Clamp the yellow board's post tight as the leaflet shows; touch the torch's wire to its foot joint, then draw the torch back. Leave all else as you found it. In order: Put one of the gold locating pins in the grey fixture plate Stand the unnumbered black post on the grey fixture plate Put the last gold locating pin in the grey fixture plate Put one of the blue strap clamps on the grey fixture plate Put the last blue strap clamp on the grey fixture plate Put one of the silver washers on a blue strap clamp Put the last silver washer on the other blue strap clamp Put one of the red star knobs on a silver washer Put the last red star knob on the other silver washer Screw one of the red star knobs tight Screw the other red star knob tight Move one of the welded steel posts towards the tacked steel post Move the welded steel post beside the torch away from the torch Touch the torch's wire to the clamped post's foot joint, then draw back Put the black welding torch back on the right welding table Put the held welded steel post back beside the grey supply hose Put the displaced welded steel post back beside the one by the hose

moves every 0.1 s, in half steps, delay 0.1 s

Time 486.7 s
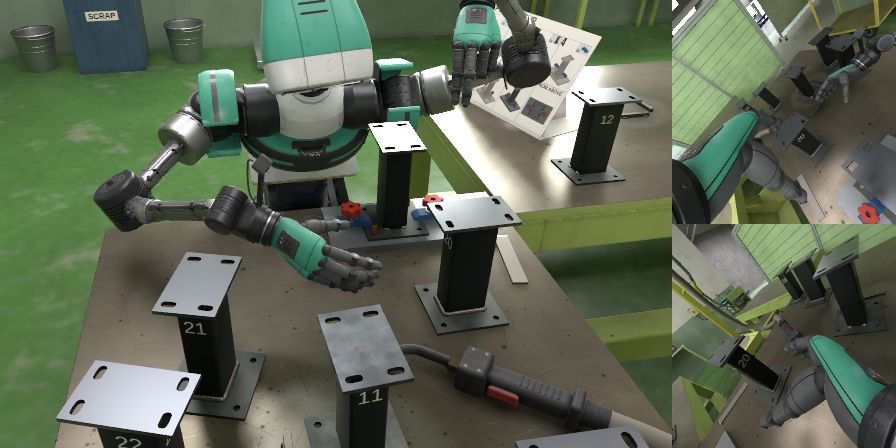C534 R517644452588535532532506406096t515488623i521606624m504606625r488607621l472605602e401652503 L555594499499599489517511598096t515512623i524394624m507394625r490460566l479461560e604605572

R602504511490520501500e567490472
R579504511e561504480
R554502509e544506487
R526504504
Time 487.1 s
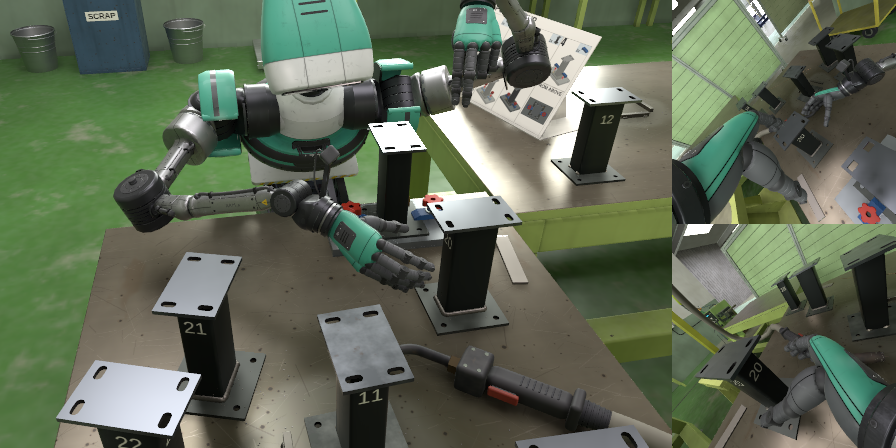C534 R535645453590538521522501402096t515488623i521606624m504606625r488607621l472605602e410651499 L555594499498599489517511598096t515512623i524394624m507394625r490460566l479461560e604605572

R507500502500502500500
hold
R498498500
hold
